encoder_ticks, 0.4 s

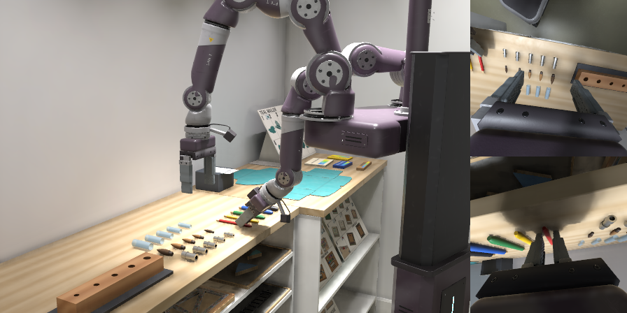R joints -56 80 22 75 38 -41 -3, 405 157 879, 65 23 -73, -33 94 0, 20. L joints 43 19 46 99 0 16 -23, 296 407 1062, 0 0 -100, -33 94 0, 94. Torso joints 925. Base. Camera -739 1174 1396, 74 -64 -20, -65 -76 0
1413,2957,2295,2904,2484,1582,2017,20,2534,2262,2567,3175,2049,2236,1782,94,925,0,0,2048

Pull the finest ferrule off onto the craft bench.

1413,2938,2301,2921,2482,1580,2020,20,2534,2262,2567,3175,2049,2236,1781,94,925,0,0,2048
